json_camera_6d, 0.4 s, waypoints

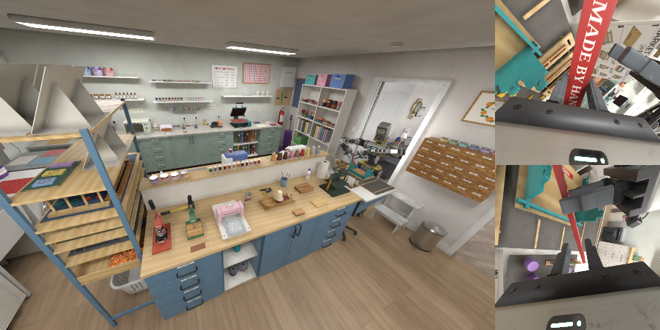R 1395 -101 2216, 57 82 3, 63 -41 -66, 28. L 1456 -100 2270, -64 41 65, -68 -70 -22, 35. Base. Camera 1199, 5 -87 -49
{"right": {"position": [1.395, -0.101, 2.216], "rotation": [0.526, -0.395, 0.753, 0.631, -0.411, -0.657], "gripper": 0.028}, "left": {"position": [1.456, -0.100, 2.270], "rotation": [-0.368, 0.583, -0.724, -0.676, -0.702, -0.222], "gripper": 0.035}, "base": [0.000, 0.000, 0.000]}

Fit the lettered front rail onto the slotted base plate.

{"right": {"position": [1.423, -0.061, 2.218], "rotation": [0.526, -0.394, 0.754, 0.637, -0.405, -0.656], "gripper": 0.028}, "left": {"position": [1.456, -0.100, 2.270], "rotation": [-0.366, 0.584, -0.725, -0.677, -0.701, -0.223], "gripper": 0.000}, "base": [0.000, 0.000, 0.000]}
